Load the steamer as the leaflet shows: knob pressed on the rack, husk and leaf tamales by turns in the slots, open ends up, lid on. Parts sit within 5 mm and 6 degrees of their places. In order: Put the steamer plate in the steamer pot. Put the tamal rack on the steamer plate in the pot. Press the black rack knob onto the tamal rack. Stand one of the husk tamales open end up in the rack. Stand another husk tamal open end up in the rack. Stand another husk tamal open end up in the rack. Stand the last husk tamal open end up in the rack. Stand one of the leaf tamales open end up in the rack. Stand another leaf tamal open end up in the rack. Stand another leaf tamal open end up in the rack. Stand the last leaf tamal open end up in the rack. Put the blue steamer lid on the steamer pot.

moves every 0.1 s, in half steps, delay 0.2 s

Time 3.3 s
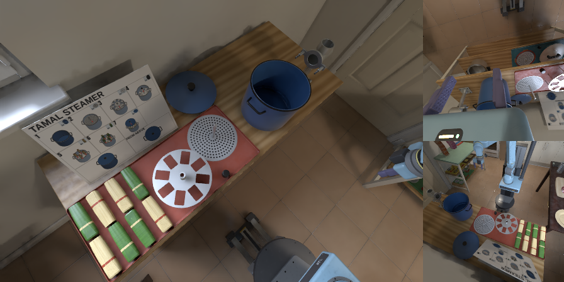C568 R633634281500600500423500436072e630572200

hold
B504500500
B515500500
B529500500
B543500500
B552500500
B558500500
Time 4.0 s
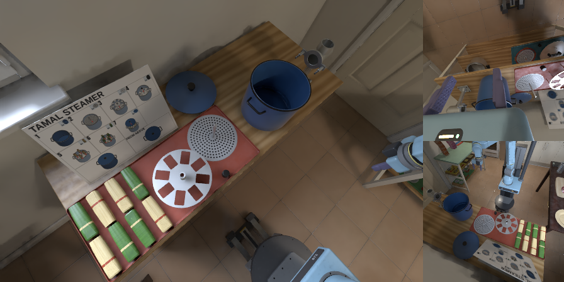C568 R626634289500600500423500436072e623572208

B558500500
B554500500
B545500500
B533500500
B520500500
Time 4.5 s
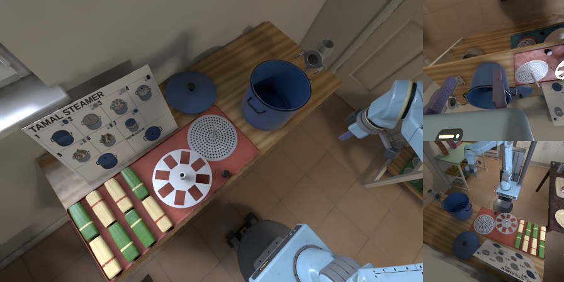C568 R608635310500600499423500436072e607572227

hold
hold
hold
R499496502
R498484501e499484502
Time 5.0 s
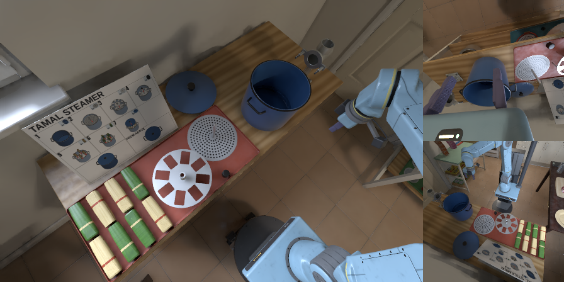C568 R604634315500600500423500436072e601572235

R500468500e499466502
R499456502e499456502
R499450502e500458500
R500450500e500458500
R500456500e500458500
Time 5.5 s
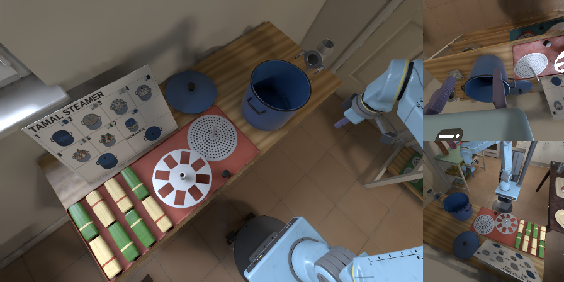C568 R604625316500600500423500436072e601564235

R500456500e500458500
R500458500e500458500
R500460500e500460500
R498460499e500458500
R500462500e499458502
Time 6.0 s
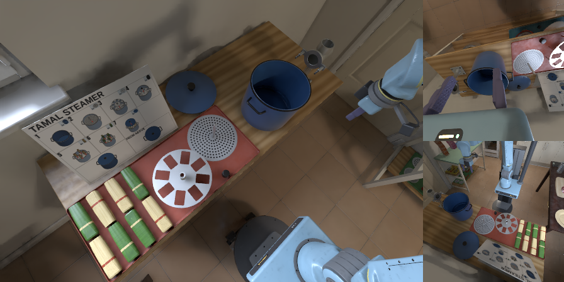C568 R604614316500600500423500436072e601555235

R500462500e499458502
R500470500e499460502
R500482500e499472502
hold
hold
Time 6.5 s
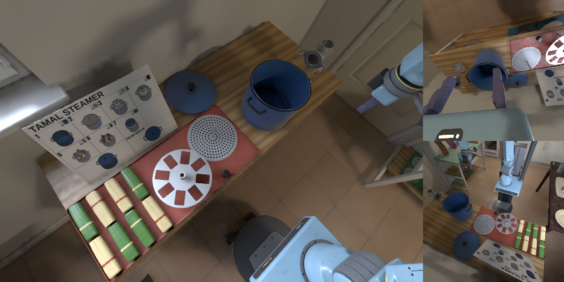C568 R604605316500600500423500436072e600542235

hold
hold
hold
R489508503500498500500
R476516504499494498497
R456530508497490497500
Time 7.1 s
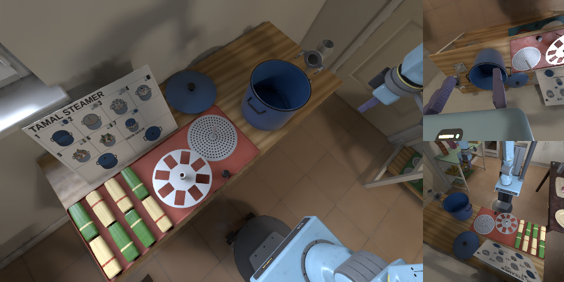C568 R604605316500600500423500436072e600542235

R442542513499488498494
R432550514497486495500
R428552513497484495500
R430552513497484495500
R430552513497484495495
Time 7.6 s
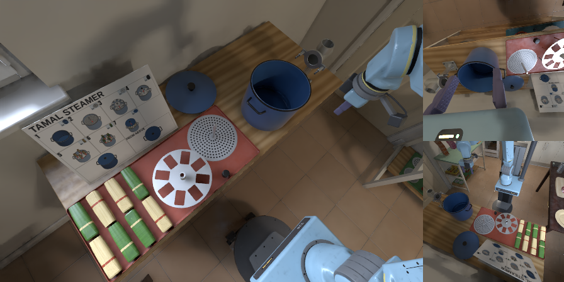C568 R591614318503600498430500429066e595544240

R427552515497484495500
R428550513499484498497
R428552513499484498500
R430552513497486495500
R429552515497486495500
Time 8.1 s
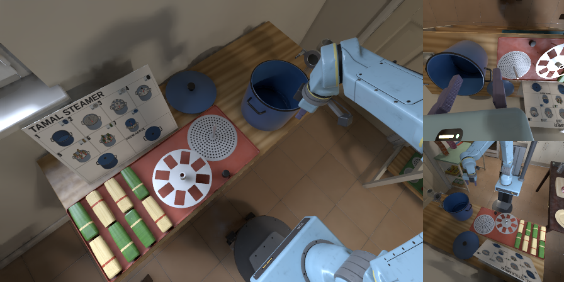C568 R570629322508600496443501418058e582550251

R429552515497484495495
R432550514497484495500
R429552515497484495497
R429552515497484497500
R427554515499484498497
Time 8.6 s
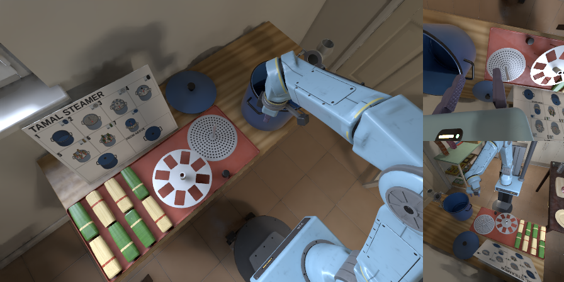C568 R553642325513599494454501411053e571558259

R427554515499484496500
R430552513497486495500
R432554514497486497500
R435556515499488498494
R443556519499492498500
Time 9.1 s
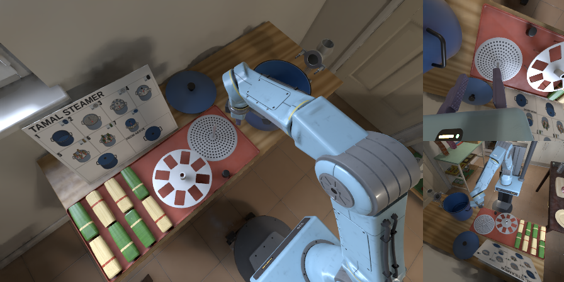C568 R533656329518598494468500405047e558571267

R449556519
R460546516500498500500
R474530509
R490512506
R498504501
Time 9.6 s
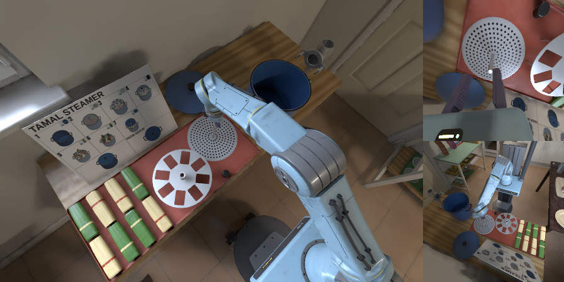C568 R519671334521598494474499403041e548586275

hold
hold
R500506500500500500497
R499514502500500500492
R499528504
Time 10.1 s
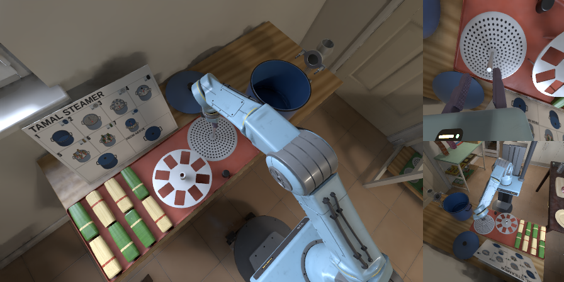C568 R517673334520598494474500403041e547588275

R501538504500500500492
R501542504
R499540504500500500495e488524507
R499532504e489520503
R499520502
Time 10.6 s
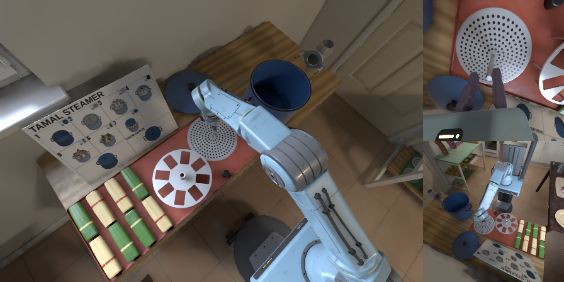C568 R517683336521598494474499403022e545594278

R499510502
hold
hold
hold
R501500498500500500478
hold
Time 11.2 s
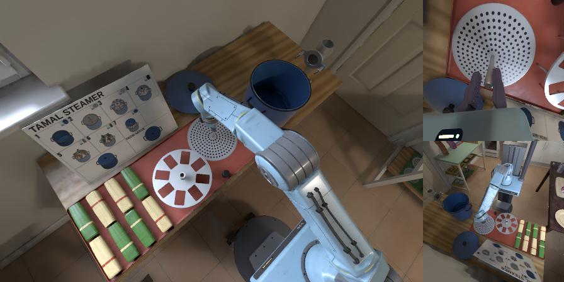C568 R517685336521598494474499403022e544596278

hold
hold
hold
hold
hold
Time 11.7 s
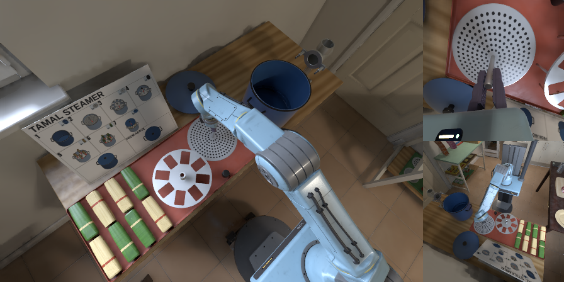C568 R517685336521598494474500403011e544595278

hold
R499488502
R501474502
R504454507
R507438510
R507428510
R506422508
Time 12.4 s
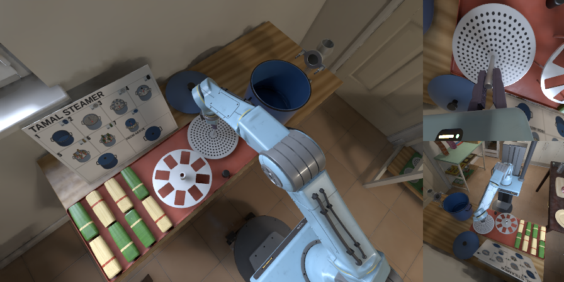C568 R517678337521598494474499403011e545593278

R505422505
R502424501
R502422499
R502424499
R502422501
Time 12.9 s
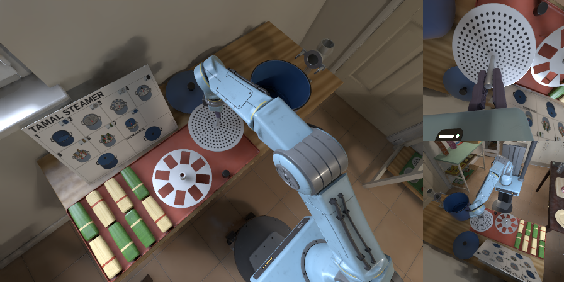C568 R519658338520598494474499403011e549585275

R504422501
R511426505
R522434510
R532440517
R539444523
